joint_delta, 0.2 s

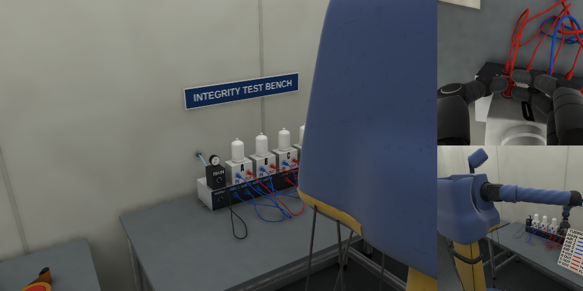R joints 80 65 -103 87 -63 -5 24, 742 -601 142, 9 0 -100, 3 100 1, 4, tips 0 -15 159, 15 11 159, -15 13 161. Torso joints 936. Base. Camera -361 719 799, 79 -52 -32, -57 -82 -6

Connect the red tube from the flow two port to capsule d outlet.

R500493501488500503496496t500519487i500486492m500482490 B500500500
